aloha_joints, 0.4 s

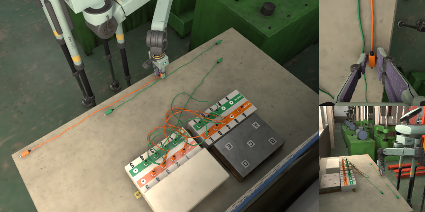R joints -95 104 84 143 82 88 42, 495 140 23, 0 12 -99, -100 0 0, 21. Torso joints 619. Base. Camera 1114 -344 1009, -41 32 -86, 60 80 1
[-1.666, 1.811, 1.472, 2.498, 1.430, 1.528, 0.733, 0.18, 0.619, 0.000, 0.000, 0.000]

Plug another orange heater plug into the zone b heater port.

[-1.666, 1.811, 1.472, 2.497, 1.430, 1.528, 0.733, 0.00, 0.619, 0.000, 0.000, 0.000]
